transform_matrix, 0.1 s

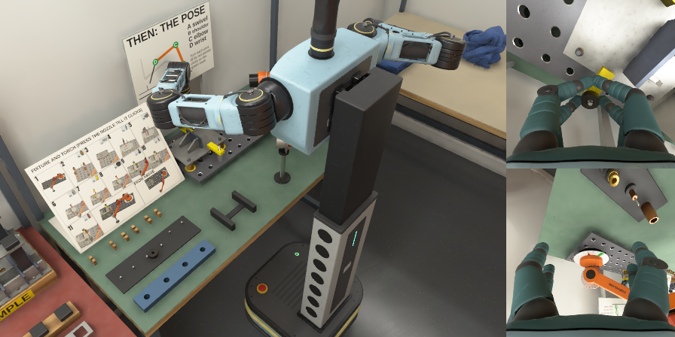R 251 -419 1041, 41 29 -87, -58 81 0, 112, tips 19 -66 131, 19 66 131, -19 66 131, -19 -66 131. L 534 108 955, 1 0 -100, -53 85 0, 0, tips 18 8 126, 19 -2 124, -19 -19 131, -19 19 131. Base. Camera -520 880 1987, 48 -52 -70, -74 -68 -1
right matrix: -0.703 -0.584 0.406 0.251 -0.505 0.812 0.292 -0.419 -0.500 0.000 -0.866 1.041; gripper: 0.112; thumb: 0.019 -0.066 0.131; index: 0.019 0.066 0.131; middle: -0.019 0.066 0.131; ring: -0.019 -0.066 0.131
left matrix: -0.849 -0.529 0.005 0.534 -0.529 0.849 -0.002 0.108 -0.003 -0.005 -1.000 0.955; gripper: 0.000; thumb: 0.018 0.008 0.126; index: 0.019 -0.002 0.124; middle: -0.019 -0.019 0.131; ring: -0.019 0.019 0.131
base: 0.000 0.000 0.000

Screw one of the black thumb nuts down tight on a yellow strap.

right matrix: -0.703 -0.584 0.406 0.251 -0.506 0.812 0.290 -0.419 -0.499 -0.001 -0.867 1.041
left matrix: -1.000 0.010 0.002 0.531 0.010 1.000 -0.004 0.117 -0.002 -0.004 -1.000 0.956; thumb: 0.018 -0.003 0.120; index: 0.019 0.013 0.114; middle: -0.019 0.017 0.109; ring: -0.019 -0.017 0.109
